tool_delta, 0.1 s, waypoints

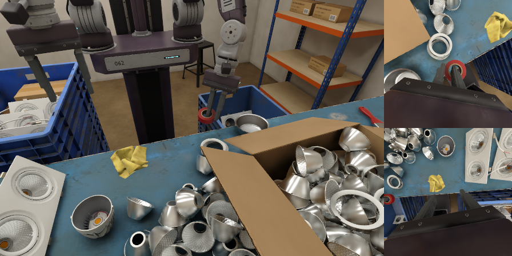R -286 231 429, 2 100 -3, -91 1 -42, 70. L 68 407 578, -20 96 -21, -91 -10 40, 19. Camera 512, -1 63 78, 100 1 0

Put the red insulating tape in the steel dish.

R494487519501502490460 L479475493502505503495
